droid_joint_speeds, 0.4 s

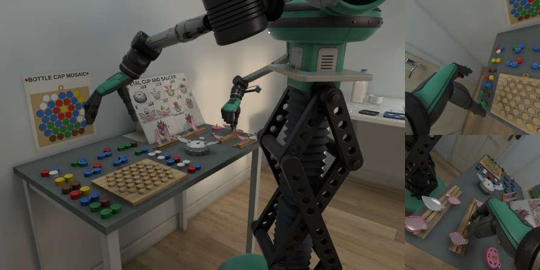R joints -44 29 36 77 92 -73 -108, 91 -491 50, -4 5 -100, 65 76 1, 1, tips 15 35 125, 16 57 126, 7 44 68, -10 41 60, -22 40 54. L joints 70 22 -91 83 36 -66 74, 550 14 246, 0 0 -100, -100 0 0, 96, tips 15 12 123, 21 -106 124, 4 -106 125, -13 -107 122, -28 -104 102. Torso joints 433. Base. Camera 392 851 476, -11 -94 -32, -99 11 1

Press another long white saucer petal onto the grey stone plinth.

[-0.43, 0.61, -0.56, -0.01, 0.95, 0.60, -0.18, 1.00, 0.000, 0.000, 0.000, 0.000, 0.000, 0.000, 0.000, 0.000, 0.000, 0.000, 0.000, 0.000, 0.000, 0.000, 0.000, 0.00, 0.00, 0.00, 0.00, 0.00, 0.00, 0.00, 0.00, 0.000, 0.000, 0.000, 0.000, 0.000, 0.000, 0.000, 0.000, 0.000, 0.000, 0.000, 0.000, 0.000, 0.000, 0.000, 0.001, 0.000, 0.000, 0.000]
